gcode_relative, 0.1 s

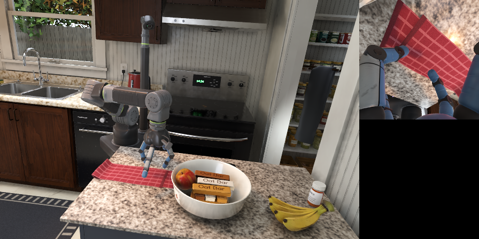R 532 -121 981, 0 0 -100, -79 -61 0, 55, tips 0 -35 147, 115 0 129, 0 35 146, -115 0 129. Camera 1206 -574 1444, -73 60 -32, 62 78 7

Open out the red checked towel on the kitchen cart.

G91 G1 X-1.0 Y0.0 Z-5.7 A-0.1 B0.2 C1.4 S54.9
